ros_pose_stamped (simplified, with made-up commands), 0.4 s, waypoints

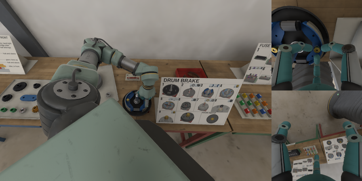R 362 -406 460, 0 0 -100, 0 100 0, 142, tips 0 -82 147, 71 41 147, -71 41 147. L 359 276 80, 0 0 -100, 97 -25 0, 26, tips 0 21 132, 18 -11 133, -19 -10 133. Base. Head 48 54. Camera 74 54 681, 39 44 -81, 74 -67 0
right_pose: {position: {x: 0.3622, y: -0.4059, z: 0.4595}, orientation: {x: -0.001, y: -1.000, z: -0.001, w: 0.000}}
right_gripper: {position: 0.1421}
right_thumb: {thumb_x: 0.0000, thumb_y: -0.0818, thumb_z: 0.1467}
right_index: {index_x: 0.0707, index_y: 0.0408, index_z: 0.1467}
right_middle: {middle_x: -0.0708, middle_y: 0.0408, middle_z: 0.1467}
left_pose: {position: {x: 0.3594, y: 0.2764, z: 0.0797}, orientation: {x: -0.789, y: -0.614, z: 0.002, w: 0.001}}
left_gripper: {position: 0.0264}
left_thumb: {thumb_x: 0.0000, thumb_y: 0.0212, thumb_z: 0.1322}
left_index: {index_x: 0.0182, index_y: -0.0108, index_z: 0.1331}
left_middle: {middle_x: -0.0188, middle_y: -0.0101, middle_z: 0.1332}
base: {forward: 0.0000, left: 0.0000, turn_left: 0.000}
head: {pan: 0.836, tilt: 0.942}

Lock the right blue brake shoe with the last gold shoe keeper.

right_pose: {position: {x: 0.3625, y: -0.4060, z: 0.4594}, orientation: {x: -0.001, y: -1.000, z: 0.000, w: 0.001}}
right_index: {index_x: 0.0707, index_y: 0.0407, index_z: 0.1468}
right_middle: {middle_x: -0.0707, middle_y: 0.0407, middle_z: 0.1468}
left_pose: {position: {x: 0.3597, y: 0.2761, z: 0.0798}, orientation: {x: -0.788, y: -0.615, z: 0.002, w: 0.000}}
left_gripper: {position: 0.0160}
left_thumb: {thumb_x: 0.0000, thumb_y: 0.0163, thumb_z: 0.1322}
left_index: {index_x: 0.0132, index_y: -0.0078, index_z: 0.1321}
left_middle: {middle_x: -0.0138, middle_y: -0.0082, middle_z: 0.1321}
